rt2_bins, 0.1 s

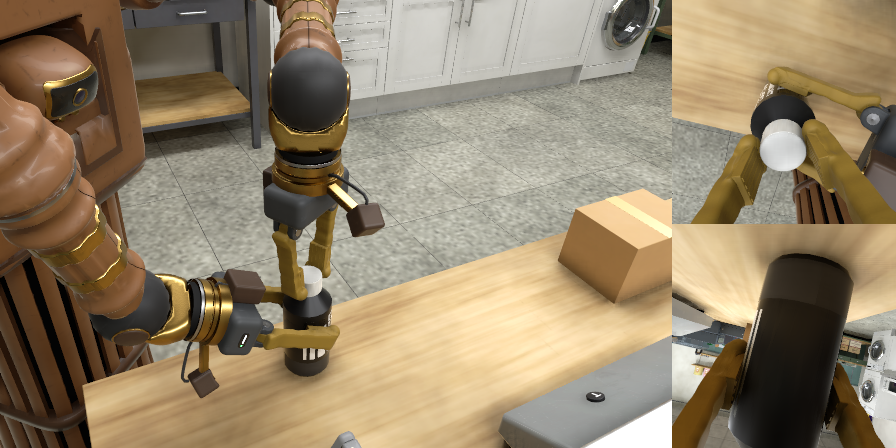R 500 -66 70, 65 63 -42, -69 72 0, 52. L 493 -69 138, 0 0 -100, -26 -97 0, 29. Camera 653 -502 521, -23 79 -57, 95 31 4

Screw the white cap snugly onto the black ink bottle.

0 128 128 128 129 128 127 38 128 128 128 128 129 129 117
